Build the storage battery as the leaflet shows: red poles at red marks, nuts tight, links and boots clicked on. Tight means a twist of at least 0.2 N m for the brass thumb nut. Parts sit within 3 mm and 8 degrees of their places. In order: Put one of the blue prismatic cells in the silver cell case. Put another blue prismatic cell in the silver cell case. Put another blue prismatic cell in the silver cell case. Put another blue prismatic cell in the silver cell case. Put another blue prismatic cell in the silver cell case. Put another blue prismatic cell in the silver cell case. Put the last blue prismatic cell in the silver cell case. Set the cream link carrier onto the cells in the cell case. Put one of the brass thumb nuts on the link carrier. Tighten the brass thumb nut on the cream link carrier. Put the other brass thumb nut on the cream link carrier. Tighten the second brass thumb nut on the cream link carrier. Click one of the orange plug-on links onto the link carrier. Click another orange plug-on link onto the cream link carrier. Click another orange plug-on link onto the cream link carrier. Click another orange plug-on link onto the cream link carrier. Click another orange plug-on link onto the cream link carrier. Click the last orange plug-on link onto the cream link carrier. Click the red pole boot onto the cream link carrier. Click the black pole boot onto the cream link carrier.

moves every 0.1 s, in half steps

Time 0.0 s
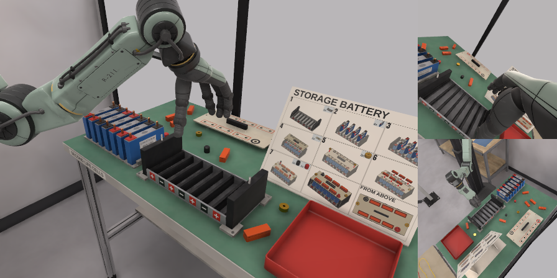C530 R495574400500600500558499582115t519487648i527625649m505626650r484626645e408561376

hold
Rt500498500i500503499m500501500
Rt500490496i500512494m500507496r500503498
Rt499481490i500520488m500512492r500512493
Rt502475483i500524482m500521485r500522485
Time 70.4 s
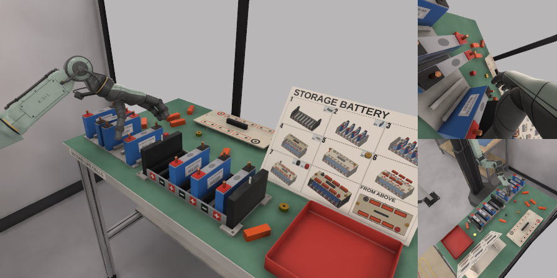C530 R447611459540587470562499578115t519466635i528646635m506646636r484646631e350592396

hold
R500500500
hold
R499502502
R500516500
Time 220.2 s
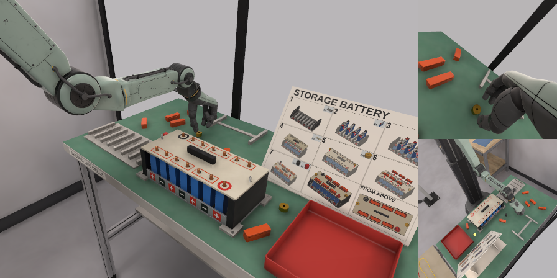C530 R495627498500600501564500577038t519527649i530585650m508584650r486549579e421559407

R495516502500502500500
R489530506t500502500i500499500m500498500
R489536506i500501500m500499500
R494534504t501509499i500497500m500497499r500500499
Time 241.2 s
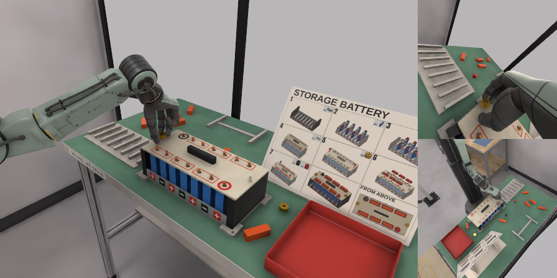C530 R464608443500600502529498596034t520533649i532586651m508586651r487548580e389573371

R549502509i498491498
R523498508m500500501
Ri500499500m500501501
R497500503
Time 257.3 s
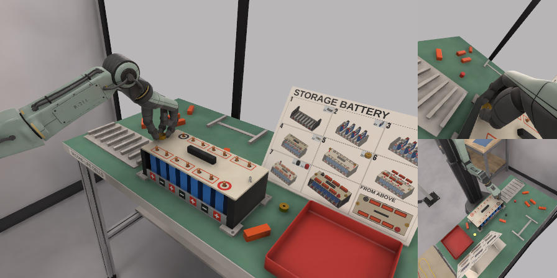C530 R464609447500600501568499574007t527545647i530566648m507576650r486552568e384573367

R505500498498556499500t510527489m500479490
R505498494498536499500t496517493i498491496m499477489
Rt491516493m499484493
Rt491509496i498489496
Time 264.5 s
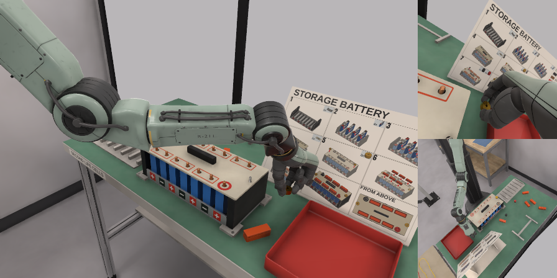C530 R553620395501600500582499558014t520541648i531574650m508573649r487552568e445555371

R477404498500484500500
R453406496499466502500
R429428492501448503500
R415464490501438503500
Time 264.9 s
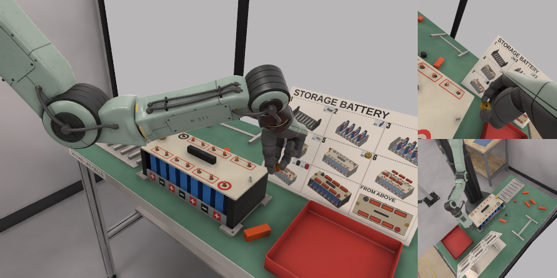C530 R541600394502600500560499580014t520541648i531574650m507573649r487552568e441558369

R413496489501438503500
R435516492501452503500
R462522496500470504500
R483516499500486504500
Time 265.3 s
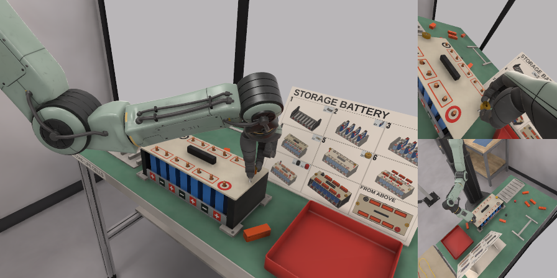C530 R528603393501600501534499594014t520541648i531575650m507573649r487552568e438560367

hold
hold
hold
R498502499
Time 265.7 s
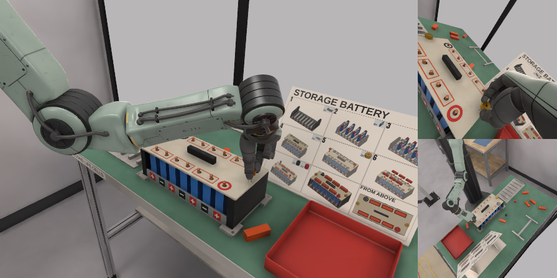C530 R528603393500600501532499595014t520541648i531575650m507573649r487552568e438560367

R498506499500498500500
R500508500
R500506500
R500508500
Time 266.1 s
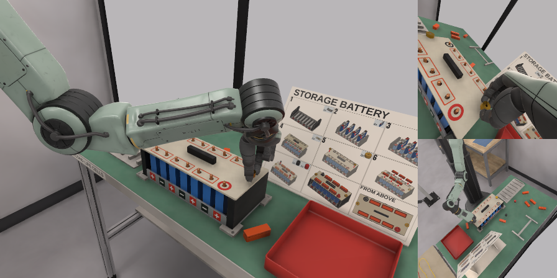C530 R528605393500600501532499595014t520541648i531574650m507573649r487552568e438560367

R498510499
hold
hold
hold
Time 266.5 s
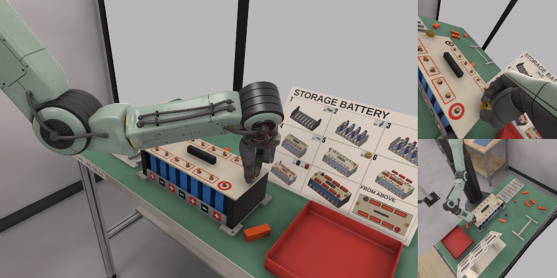C530 R528606393500600501532499595014t520541648i531574650m507573649r487552568e438560367

R500504500
R500510500500502500500
R500508500500506500500
R500504500500516500500
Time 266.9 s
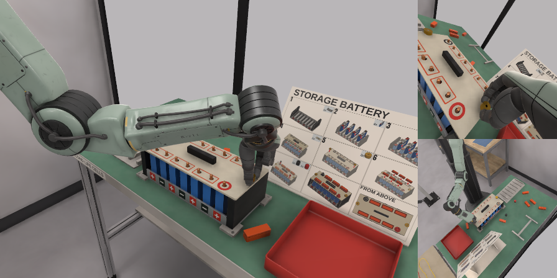C530 R528608393500600501535499594014t520540648i531574650m507573649r487552568e437560367

R497502501498540499500
R497502501498564499500
R497500501500572500500
R497502501500570500500
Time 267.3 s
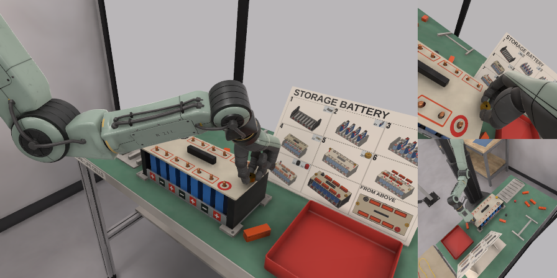C530 R528608392500600501574500567014t520541648i531574650m507573649r487552568e426565369

R497502501498568499500
R497500501498566499500
R499502502498562499500t502517494m500494497
R500502500498546499500t501508498i499495499m500497499
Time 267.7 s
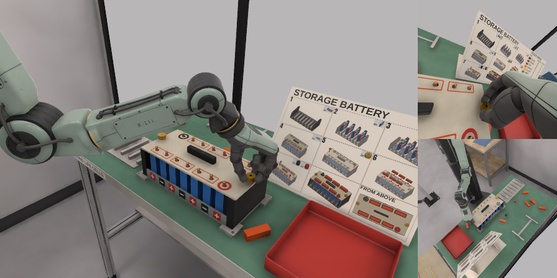C530 R528608392500600500597500526014t519540648i531574650m507573649r487552568e416569372

R500502500500522500500t500501500i500501500m500500501
R500502500500508500500t500499500m500501500
R501502498i500501500
R505502480t500499500m500501500
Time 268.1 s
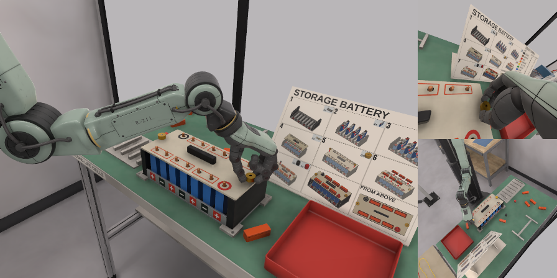C530 R528608392500600500598499519018t519538648i532577650m507574649r487552568e415569373

R513500453t500499500i500501500m500502500
R512498455t500496500i499502499m500504500
Rr500500501
Rt500496500m500503500r500498505
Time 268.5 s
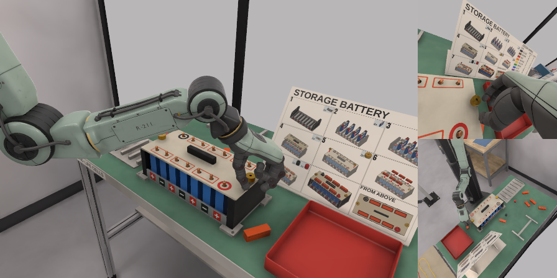C530 R530608385500600500598500519025t519535648i531580650m507578649r487552568e416569371

R499500502r500497508
Rr500497508
R509500513t500499500m501501500r500499506
R523500532
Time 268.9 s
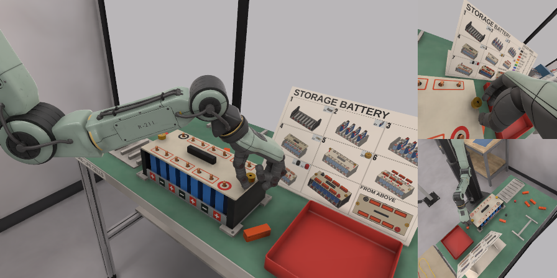C530 R531608387500600500598500519028t519533648i531580650m508580649r487549578e417568371

R518500552r500500502
R500500564
R477500560t505503500
R462498549t512510500
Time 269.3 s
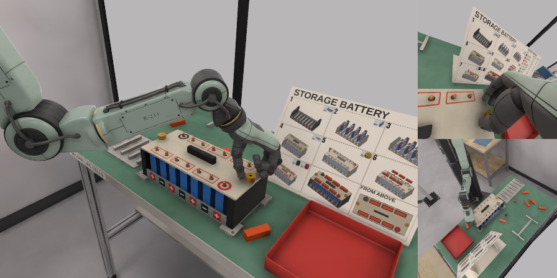C530 R530608399500600500598500520032t518529649i531580650m508580649r487548579e418568374

R459500512t507509500
R463500474t501502500
R480500447
R502502433t498498500m499498500
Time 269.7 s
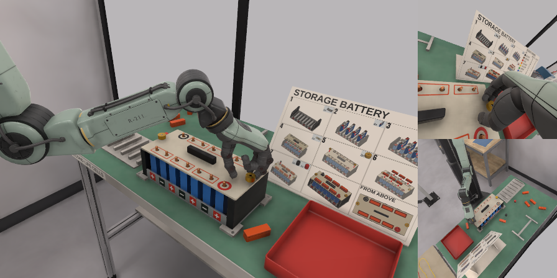C530 R524608394501600500598498520034t521533649i531580650m510591652r487548579e411570373

R521504435m498489498
R533504451i498496500m499488497
R538502484i497491499m500497499
R536498523m500501500
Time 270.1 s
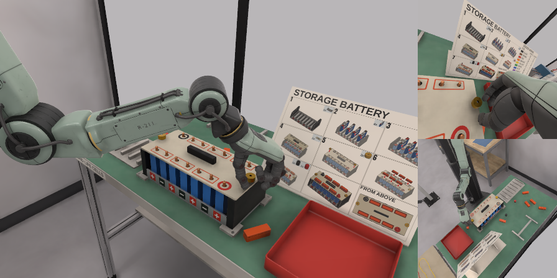C530 R531608387500600501598500519028t520532649i530580650m508578649r487548579e417569371

R519498550i500499500
R499500565i500501500
R477500560t505503500
R460498548t511510500i500501500
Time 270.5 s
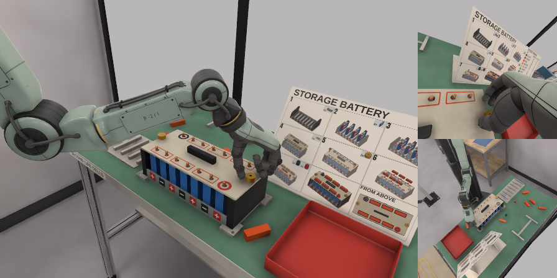C530 R529608398500600500598500520031t518529649i530580650m508580649r487548579e418568374

R458500514t505508499
R465500475t501502499
R483500446t499500500
R500502432t499499500
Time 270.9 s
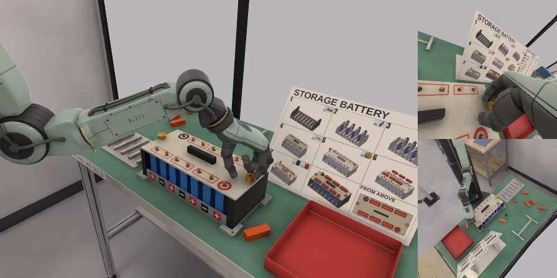C530 R524608394501600500598498520033t520533648i530580650m510591652r487548579e411570373

R519504434m498490498
R533504451i499495499m499488497
R538502484i498490498m500497499
R536498523i500496499m500501500
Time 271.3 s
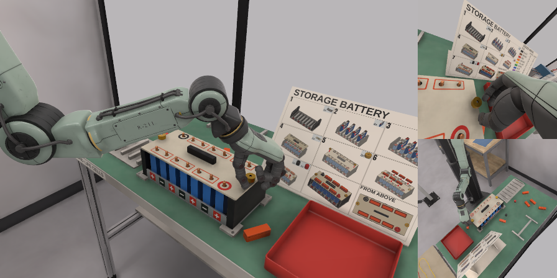C530 R531608387500600501598500519027t520533648i530579649m508578649r487548579e417569371

R521498551i500500501
R500500564i500501501
R474500561
R460498550t512509500
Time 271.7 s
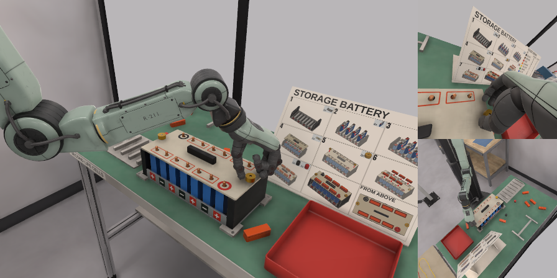C530 R529608398500600500598500520031t518529649i531580650m508580650r487548579e418568374

R460500515t506508499
R464502477t501502500
R480500447t499500500
R501502430
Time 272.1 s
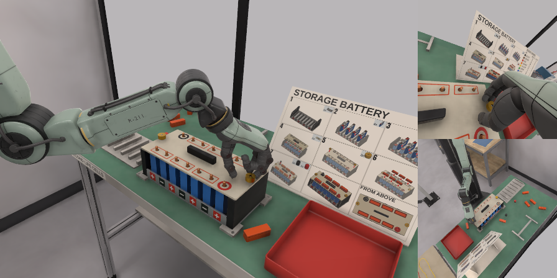C530 R524607396501600500598498520032t521533648i531580650m510590652r487548579e411570373

R520506432m498489498
R534504450t499499500m499488497
R539500483i498491498m500497499
R536498523m500501500
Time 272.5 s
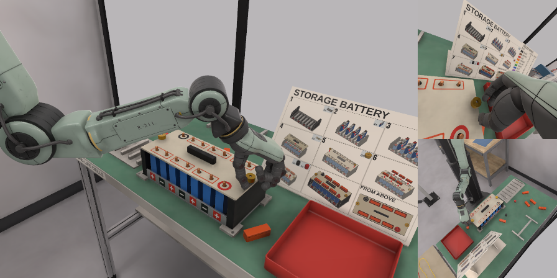C530 R531608386500600501598500519027t520532648i531579650m508579649r487548579e417568371

R518500552
R499500565i500501500
R477500560
R460498548t511510500
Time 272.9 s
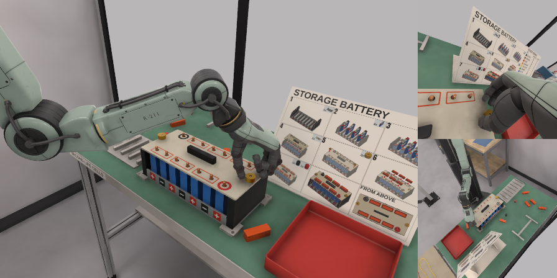C530 R529608398500600500598500520032t518529649i531580650m508580650r487548579e418568374

R458500514
R465502475t501502500
R483500446
R500502432t499499500
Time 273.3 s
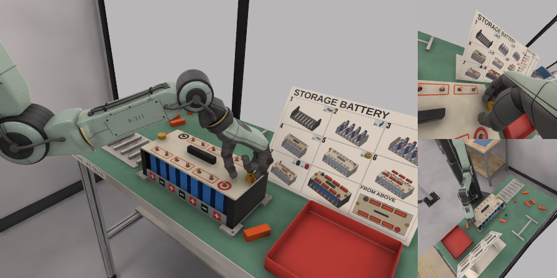C530 R524608394501600500598498520033t520533649i531580650m509591652r487548579e411570373

R519504434t499499500m498489497
R534504450m499488497
R528502469i498490499m500497500
R513500491i499496500m500501501
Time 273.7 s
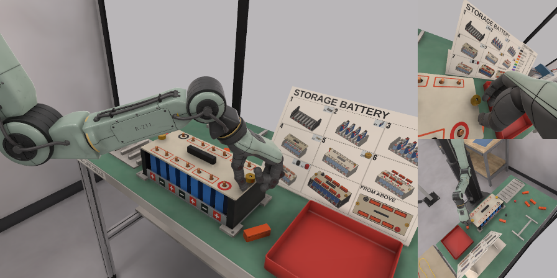C530 R529608385500600501598500520028t520532649i531580650m508578649r487548579e416569371

Ri500499500
Ri500501500
hold
hold
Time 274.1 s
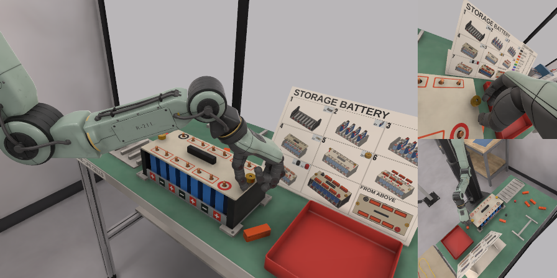C530 R530608385500600500598500519028t520532649i530580650m508580650r487548579e416569371

R514500517
R524500539
R512500556
R493500563
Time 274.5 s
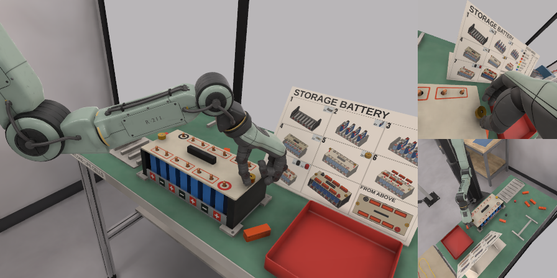C530 R533608391500600500598500519033t513528649i530580650m508580650r487548579e419568373

R472498556t507505500
R461498537t510511499
R460502501
R468500468t500501500
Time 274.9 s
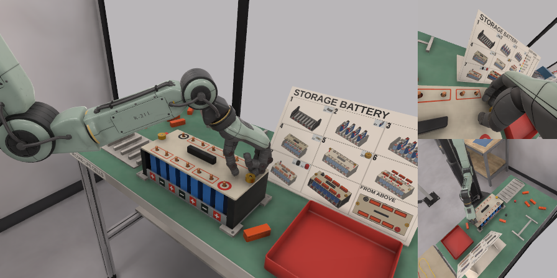C530 R525608398501600500598499519028t521533648i530580650m508581650r487548579e413569374

R489498442t499499500
R508502429
R523504440t499499500m499488496
R534502459i498493499m500492497
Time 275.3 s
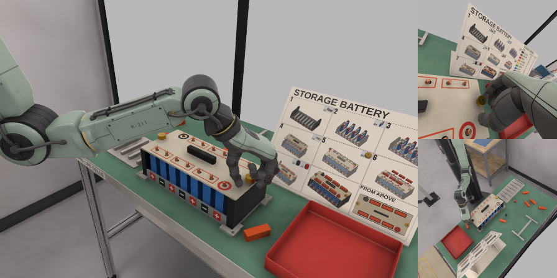C530 R528608387501600500598499520030t520532648i531583651m508580649r487548579e413569372

R537498497i498491498m500499499
R531498534i500498499
R513500559m500502501
R492498565i500502501
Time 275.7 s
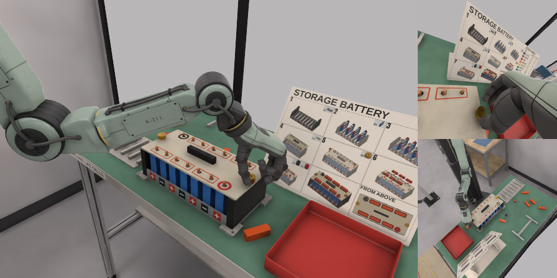C530 R533608392500600500598500519032t513528649i531579649m508580649r487548579e419568373

R472498556t507505500i500501501
R461498537t510511499
R460502501t503505500
R468502468t500501500
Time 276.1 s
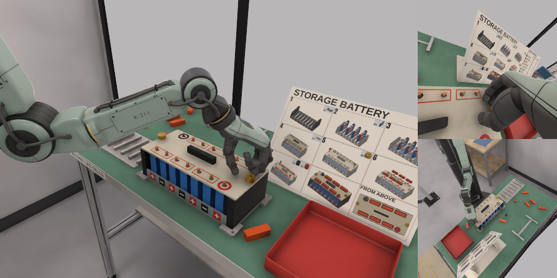C530 R525608398501600500598499519028t521533649i531580650m508581650r487548579e413569374

R489500442t499499500
R506502428t499499500
R524504438m498487497
R535504457m499491497
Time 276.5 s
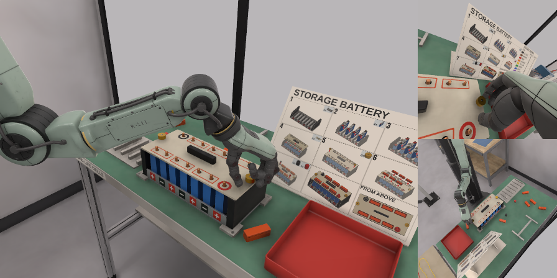C530 R528608387501600500598499520030t520532649i531584651m508579650r487548579e413570372

R537500495i498491498m500498500
R533498533i500498499m500502501
R515500558
R494500566
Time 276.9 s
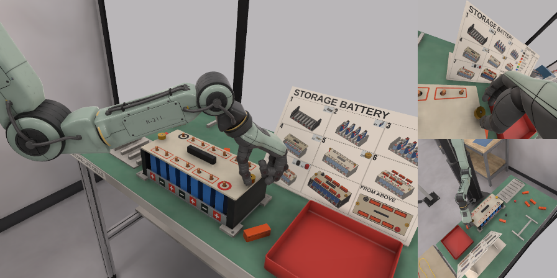C530 R533608391500600500598500519032t513528649i531579650m508580650r487548579e420568373

R472500557
R458498538501500498500t512511500
R457500502t504506499
R467500467t500501500
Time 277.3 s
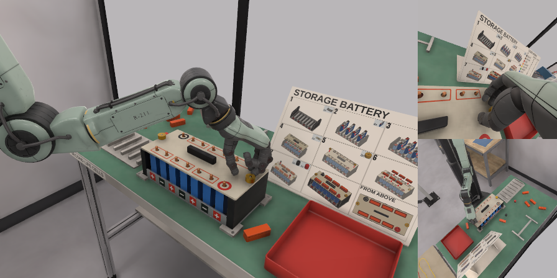C530 R524608398501600500598499520028t521533649i531579650m508582650r487548579e413570374

R489500442
R510502430
R526504439m499487496
R535504457m500491497
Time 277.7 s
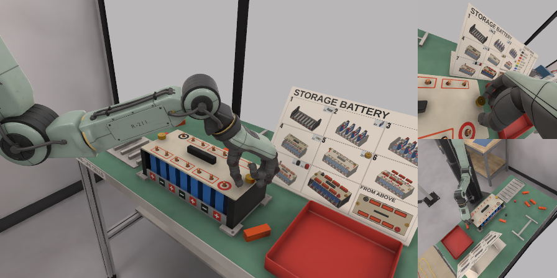C530 R528608387501600500598499520030t520532649i532583650m508579649r487548579e413569372

R537500495i498492499m500499500
R533498533i499498500
R513500559i500501500m500502501
R490500566i500501500
